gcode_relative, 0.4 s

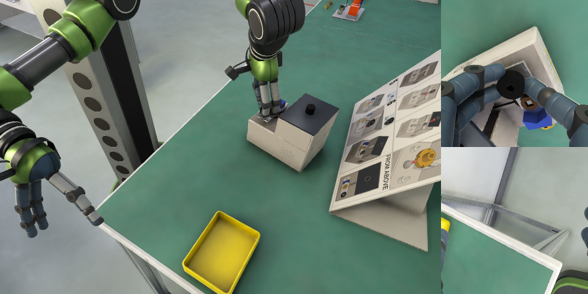R 161 -571 95, 42 -42 -80, -90 -13 -41, 126, tips 0 -75 146, 12 74 147, -12 74 147. L 462 -201 116, 17 -8 -98, -46 88 -15, 17, tips 0 16 144, 12 -17 146, -12 -18 147. Base. Camera 479 -710 522, -16 65 -74, 97 24 0

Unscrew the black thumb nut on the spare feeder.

T2 G91 G1 X-0.9 Y-1.5 Z-0.5 A-5.2 B6.0 C42.9 S2.2
